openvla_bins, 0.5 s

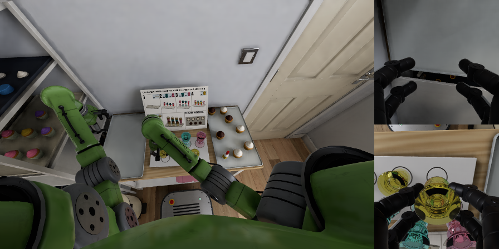R -132 146 675, -2 54 84, -100 7 -7, 29, tips 19 -23 146, 18 22 146, -18 22 146, -18 -21 146. L -448 -2 666, -1 36 93, 9 93 -36, 57, tips 18 36 147, 18 -36 147, -18 -36 147, -18 36 147. Base. Camera 786, 0 -55 -84

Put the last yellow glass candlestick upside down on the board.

127 146 162 128 128 128 27 128 131 126 129 124 126 129 125 127 128 131 126 128 128 128 128 127 128 114 128 128 128 128 128 128 128 128 128 128 128 128 128 128 128
